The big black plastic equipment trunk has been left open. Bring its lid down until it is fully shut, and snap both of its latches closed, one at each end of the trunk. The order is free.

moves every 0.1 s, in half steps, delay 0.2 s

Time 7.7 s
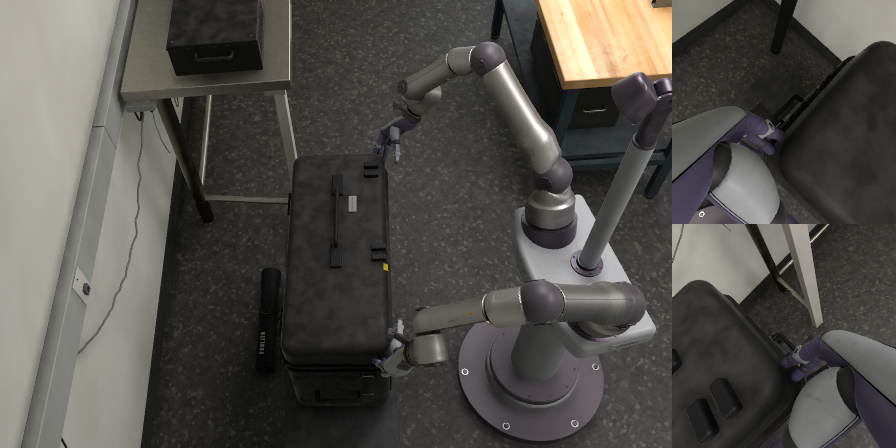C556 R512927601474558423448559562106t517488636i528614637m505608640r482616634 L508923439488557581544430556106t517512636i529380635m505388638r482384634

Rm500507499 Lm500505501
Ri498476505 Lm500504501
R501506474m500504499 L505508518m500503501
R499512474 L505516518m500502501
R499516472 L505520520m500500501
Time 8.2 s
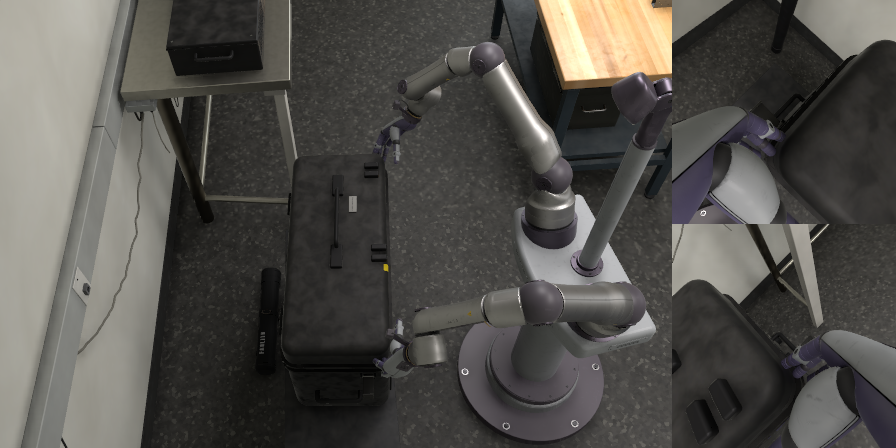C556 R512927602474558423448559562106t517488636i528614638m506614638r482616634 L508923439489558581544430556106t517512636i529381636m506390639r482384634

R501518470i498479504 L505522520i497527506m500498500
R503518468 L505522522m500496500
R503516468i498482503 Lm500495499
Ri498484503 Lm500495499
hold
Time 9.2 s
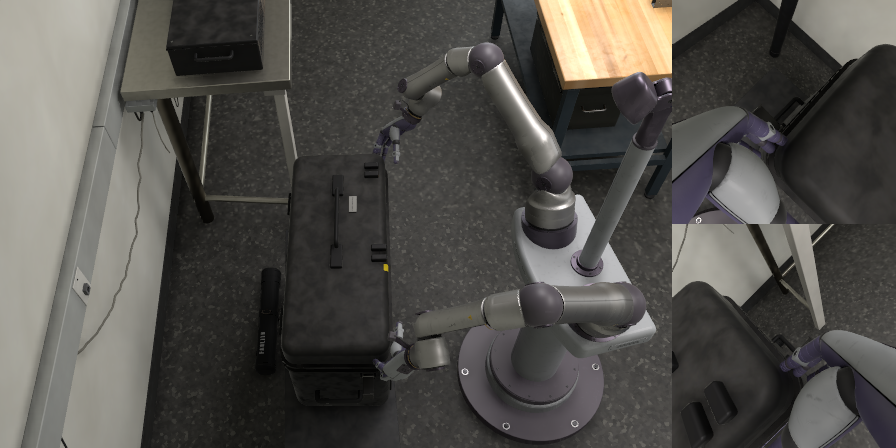C556 R512928603474557422446559560106t517488636i528608639m506616638r482616634 L508924437487557581547431556106t517512636i528389638m505385638r482384634

R498502584490492504500i501507498 L498512418509504518500i501494499
R498526582492494506500i501514497 L498534418507504518500i502482497
R497550568494494506500i501513497 L497556434505504516500i502481496
R496568552494496506500i501508498 L498570450505504514500i501487497
R495578532496498504500 L499580468505502512500
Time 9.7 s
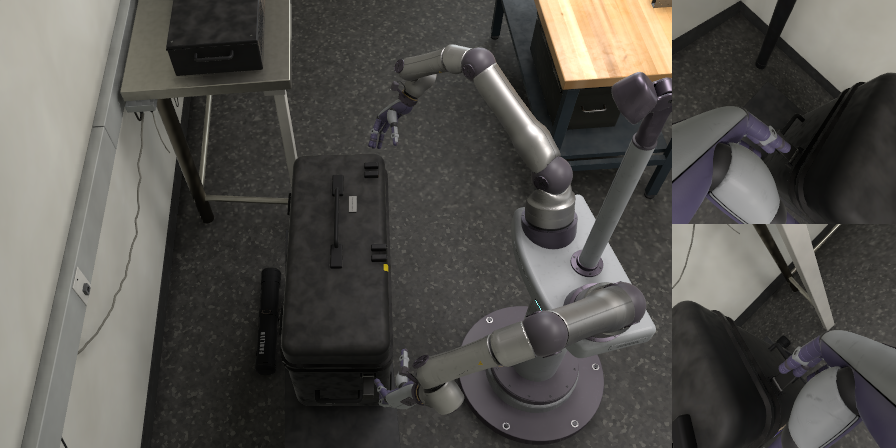C556 R511930622478549415439561551106t517488636i528609639m506616638r482616634 L508929418483549585559436549106t517513636i527395640m505385638r482384634

R497576512496498504500 L499578486502502510500
R498568494498500504500 L500572506502502506500
R499558478498500504500i500501500 L501560522502502504500i500499500
R500534464 L503534534502502502500
R500508456500500502500 L504506544502502502500
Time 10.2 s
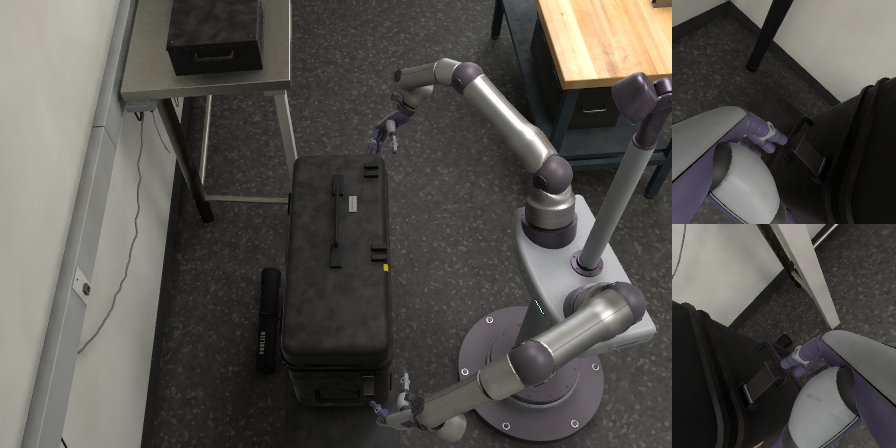C556 R511951625479545413435560546106t517488636i528614637m506616638r482616634 L508950415481545587566440545106t517513636i528386637m506385638r482384634

R500478462500500502500 L502478538
R501458476 L501458522502500502500
R501448484500498502500 L501448514502502502500
R501450486i500499500 L501450514
R499458480498500502500 L501456520502502500500
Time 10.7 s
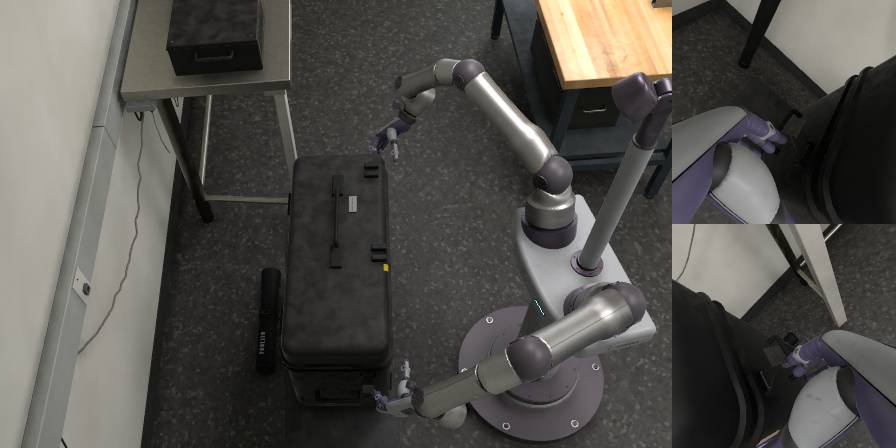C556 R511946617479544413434559546106t517488636i528615637m505616638r482616634 L508945422481543588567440544106t517513636i528385637m506385638r482384634

R499470472 L501470526
R501482468 L499484528502502502500
R501492470 L499492530
R499498478 L501498522
L500500510
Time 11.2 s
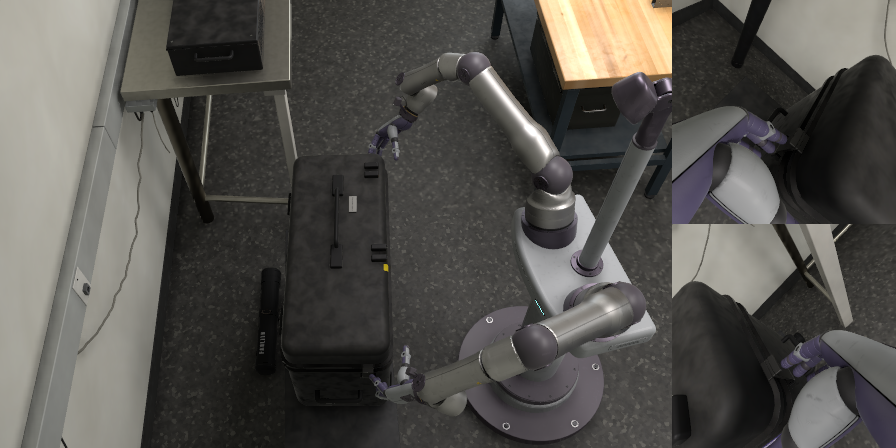C556 R511937610478543413433559546106t517488636i528615637m505616638r482616634 L508937429482542589568440542106t517513636i528385637m506385638r482384634

hold
R500500498
R500500498500498502500
R503496520i500498501 L503496480i500502501
R510490554 L508490446
R521470569 L517468429i500501500
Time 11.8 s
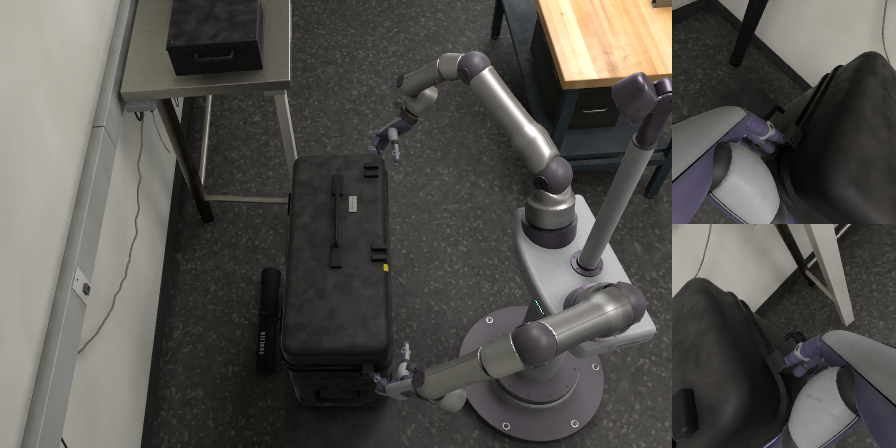C556 R511938609478543413433559546106t517488636i529616636m505616638r482616634 L509936431482542589568440542106t517513636i529384637m505385638r482384634

R529442563 L527442437
R536420546i500501500 L534422452
R541410530 L539410468
R541414514 L539412484
R538420504 L538418494
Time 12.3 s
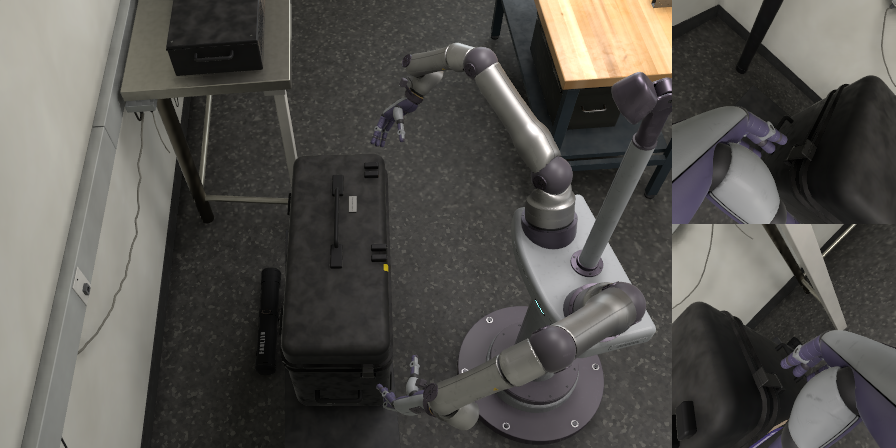C556 R517926623478543413433558546106t517488636i528614637m505616638r482616634 L514925416482542589569440541106t517512636i528386637m506385638r482384634

R526446501 L524446499
R512476499 L510476500
hold
L500500500
hold
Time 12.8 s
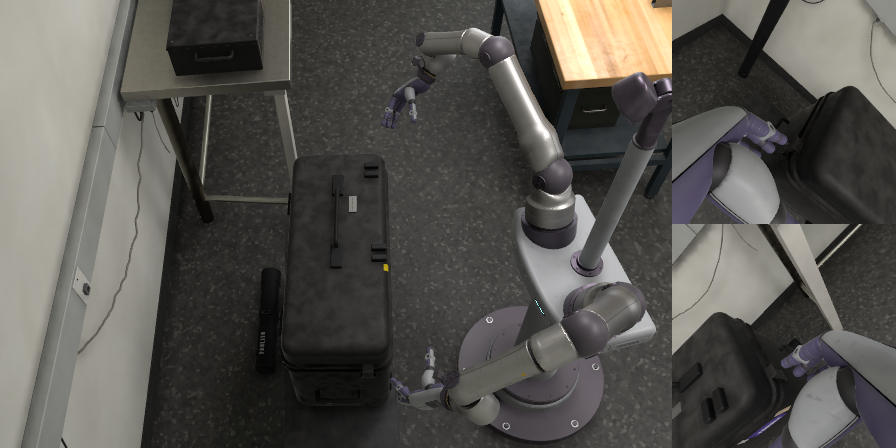C556 R525909625478543413433558546106t517488636i528615637m505616638r482616634 L522908414482542589568440542106t517512636i528386637m506385638r482384634

hold
hold
hold
hold
hold
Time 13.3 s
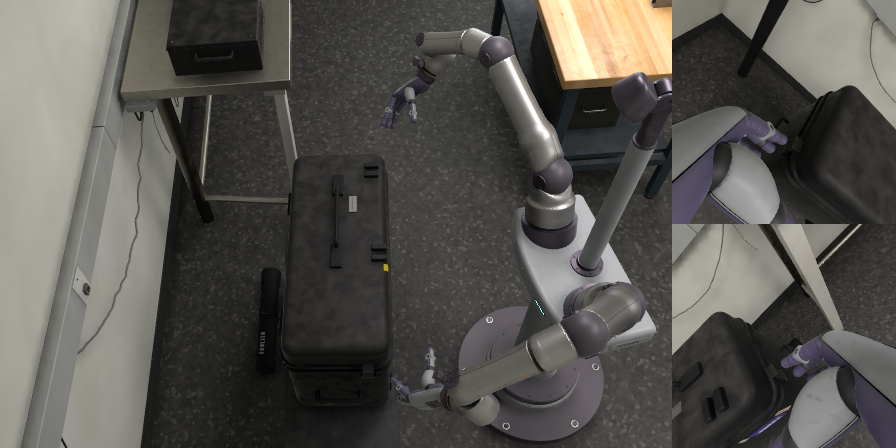C556 R525909625478543412433558545106t517488636i528615637m506616638r482616634 L522908414483542589569440541106t517512636i528386637m505385638r482384634

hold
hold
hold
hold
hold
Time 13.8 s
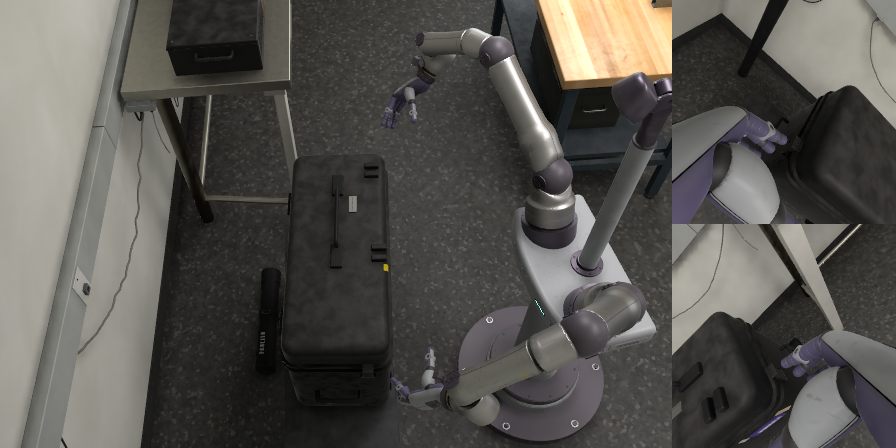C556 R525909625478543412433558545106t517488636i528615637m505616638r482616634 L522908414483542589569440541106t517512636i528386637m505385638r482384634

done
